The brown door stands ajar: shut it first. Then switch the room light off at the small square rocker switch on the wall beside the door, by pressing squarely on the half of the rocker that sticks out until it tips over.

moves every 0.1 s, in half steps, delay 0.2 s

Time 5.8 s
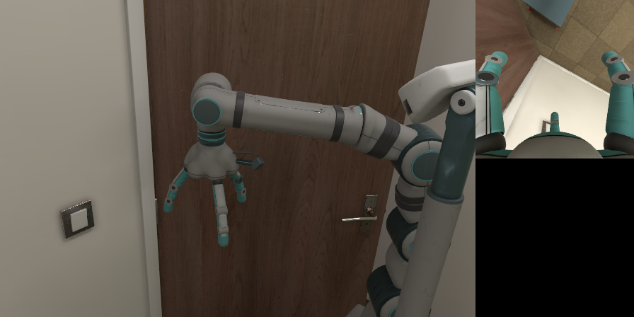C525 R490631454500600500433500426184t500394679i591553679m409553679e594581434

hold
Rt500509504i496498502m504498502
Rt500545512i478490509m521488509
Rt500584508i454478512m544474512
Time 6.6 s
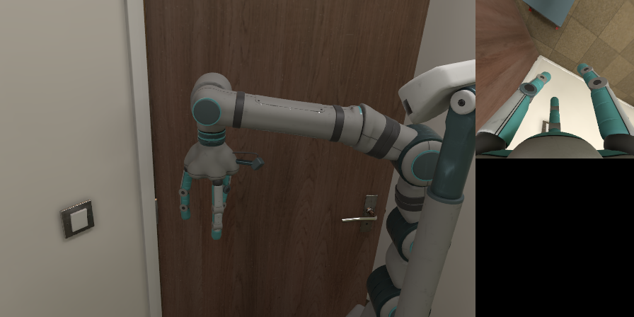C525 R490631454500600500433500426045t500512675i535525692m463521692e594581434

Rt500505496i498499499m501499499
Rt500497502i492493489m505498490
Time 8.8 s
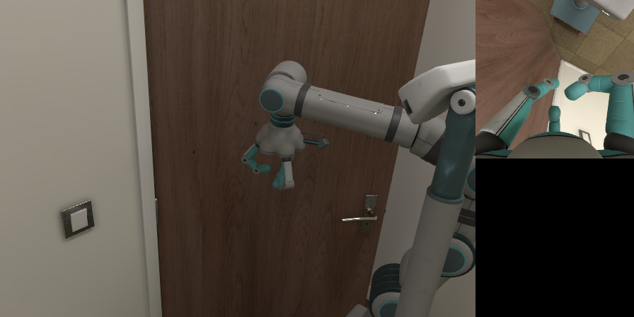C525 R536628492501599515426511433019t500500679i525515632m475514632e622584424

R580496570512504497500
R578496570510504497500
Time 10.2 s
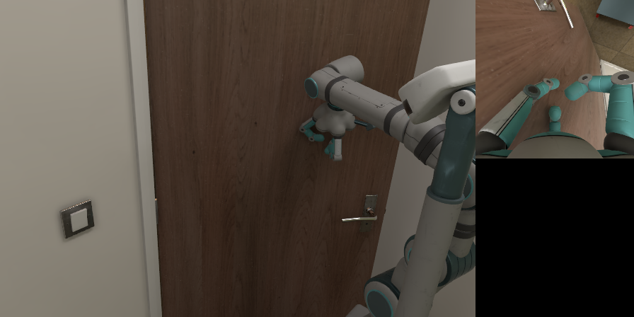C525 R574626543504590543416527452018t500500679i525515632m477516632e612584415

R489500575527512516500m497498500
R486502582525510518500
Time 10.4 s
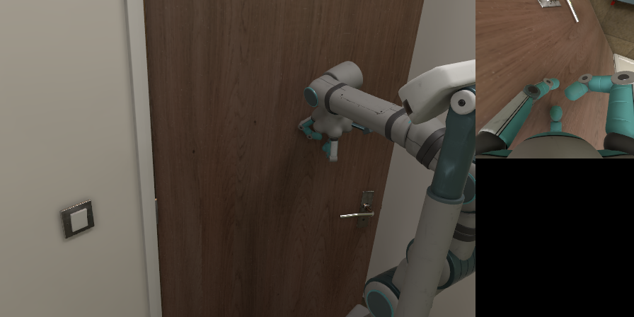C525 R573626550503585553414528458019t500500679i525515632m476516632e612584415

R482504588524508521500
R477502593523506523500m498499501
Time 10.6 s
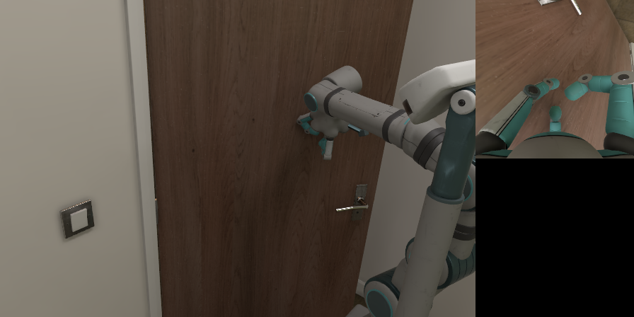C525 R572626559499580561411526464019t500500679i525515632m475515632e610584417

R471502594523506525500
R467502593522506529500
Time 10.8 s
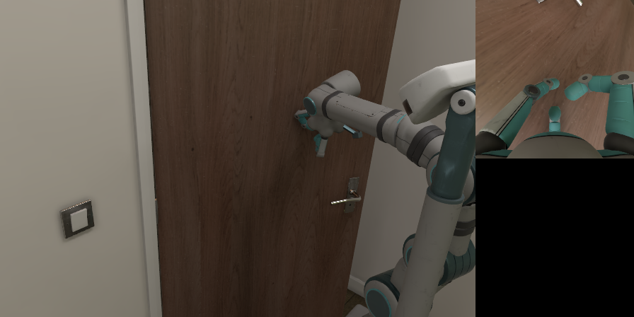C525 R569627570494574567408521468019t500500679i525515632m475515632e607583421

R464504592520504530500
R462502591518502530500m501500500
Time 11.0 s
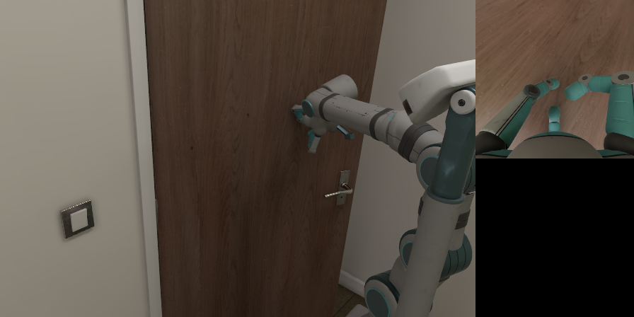C525 R564627583486566574405511472020t500500679i525515632m474514632e604582426

R458500585515502533500
R455502580511500534500
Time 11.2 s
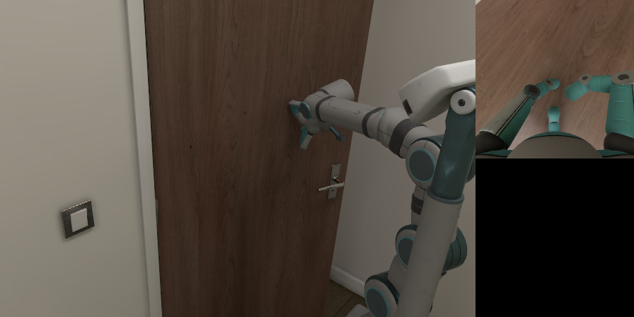C525 R560627591481561577404504473019t500500679i525515632m474514632e601582433

R455504574507500533500m500501500
R458502567504500532500
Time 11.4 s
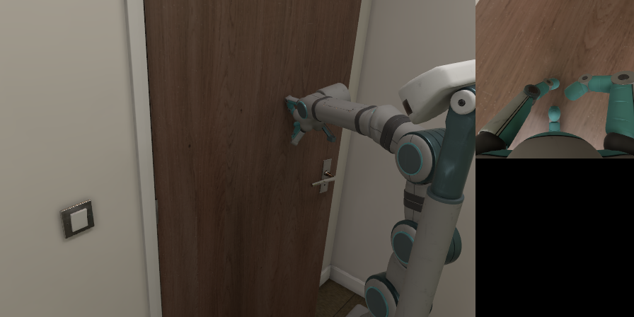C525 R555627600474555579404493473019t500500679i525515632m475514632e598583440

R460502560502500531500
R462502551499500529500
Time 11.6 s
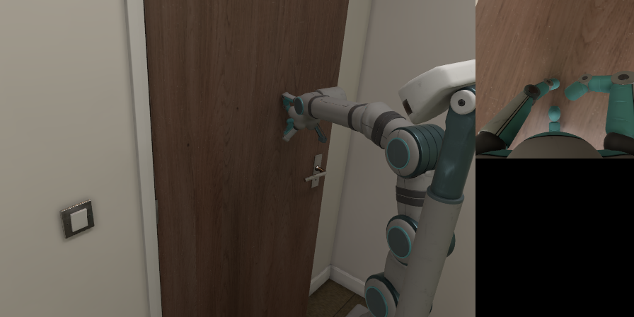C525 R549627610466549580406479474019t500500679i525515632m475515632e595583447

R463502547497498528500
R464500543496498526500
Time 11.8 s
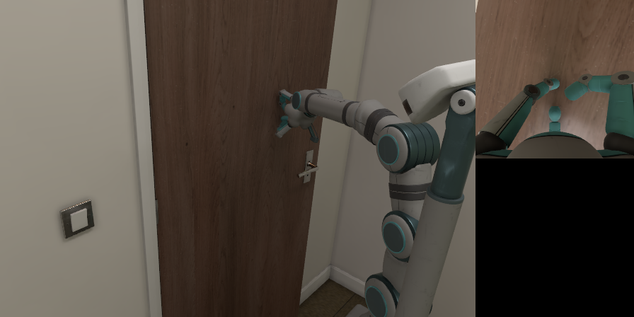C525 R546627614463547580408471474019t500500679i525515632m475515632e593585453

R465500538494498524500
R467500533493500522500
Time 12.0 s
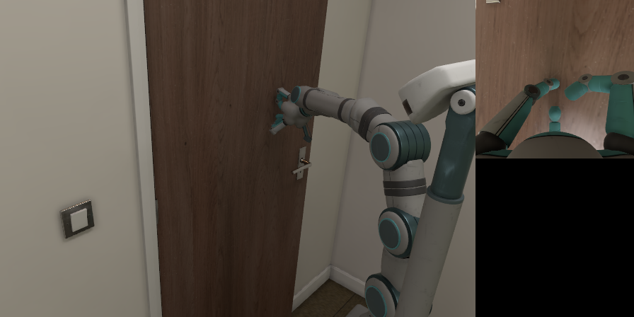C525 R540627620457543579412459475019t500500679i525515632m475515632e592586459

R469500531492500519500
R472500526493500512500
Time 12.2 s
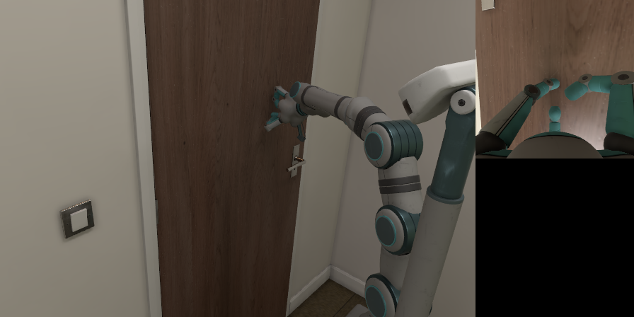C525 R537627624454542578416452476019t500500679i525515632m475515632e590588464

R470496527
R461496533
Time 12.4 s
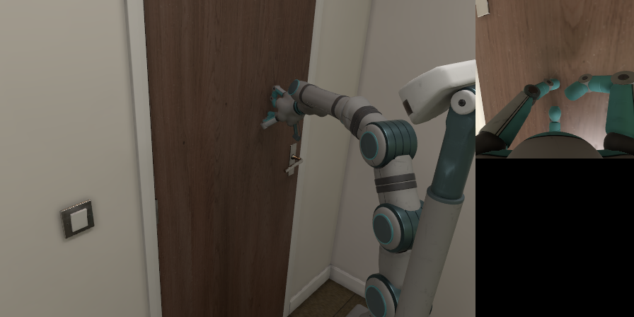C525 R537627625453543577417449478020t500501678i525515632m475515632e589589466

R457496534t500498502
R468500529
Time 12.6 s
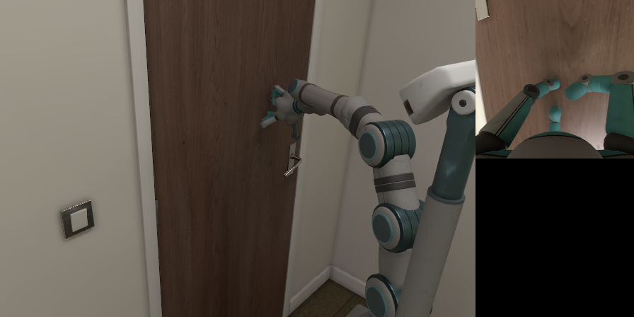C525 R534627626453543577417448479019t500500678i525515632m475515632e588590468

R501502502500500500500
hold
